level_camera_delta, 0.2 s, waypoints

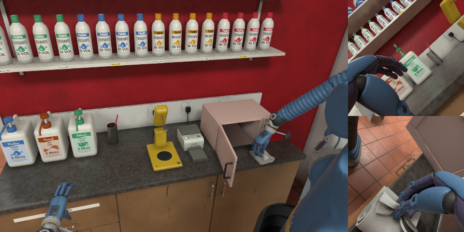R 549 924 1177, 13 99 5, -92 14 -36, 3, tips 15 33 144, 23 51 142, 6 51 142, -11 46 137. L -440 895 767, -5 65 76, 4 76 -65, 116, tips 15 27 139, 23 -111 142, 6 -111 142, -10 -112 137. Camera 1821, 1 50 87, 100 -3 0

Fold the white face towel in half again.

R500500500500500500497t501509500i499495498m500498499r500501500 L500500500
